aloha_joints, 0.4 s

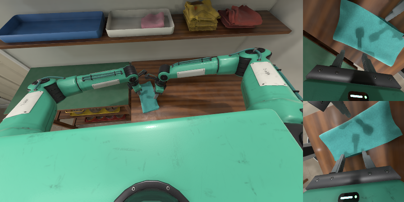R joints 74 34 -105 105 78 -59 -11, 489 -75 829, -7 23 -97, 99 -10 -9, 53. L joints 63 27 -89 101 59 -79 10, 532 55 829, 10 -5 -99, -91 -41 -7, 53. Torso joints 698. Base. Camera 118 -7 1468, 44 -5 -90, -11 -99 0
[1.092, 0.474, -1.555, 1.756, 1.025, -1.378, 0.175, 0.48, 1.297, 0.590, -1.839, 1.834, 1.361, -1.025, -0.186, 0.48, 0.698, 0.000, 0.000, 0.000]

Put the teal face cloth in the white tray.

[1.070, 0.492, -1.557, 1.779, 1.092, -1.282, -0.065, 0.52, 1.319, 0.501, -1.855, 1.747, 1.347, -1.055, -0.394, 0.52, 0.698, 0.000, 0.000, 0.000]
